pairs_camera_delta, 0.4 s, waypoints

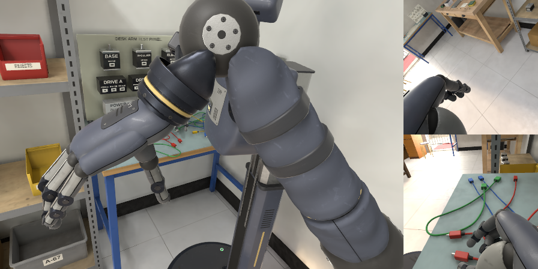R -104 -28 1355, 20 96 -19, -91 11 -40, 14, tips 15 27 124, 15 67 126, 6 44 74, -10 40 66, -21 39 59. L -106 78 319, -9 88 46, 97 -3 24, 96, tips 15 12 123, 21 -106 124, 4 -106 125, -13 -107 122, -28 -104 102. Base. Camera 666, 9 -88 -46

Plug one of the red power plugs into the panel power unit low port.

R: position x=+10 y=+4 z=-2 rotation rx=+0.6 ry=-5.3 rz=-2.9 grip=-1 thumb thumb_x=+0 thumb_y=+0 thumb_z=-1 index index_x=+0 index_y=+0 index_z=+0 middle middle_x=+0 middle_y=+0 middle_z=-1 ring ring_x=+0 ring_y=+0 ring_z=+0 little little_x=+1 little_y=+0 little_z=+0 | L: position x=+0 y=+0 z=+0 | base forward=+0 left=+0 turn_left=+0.0
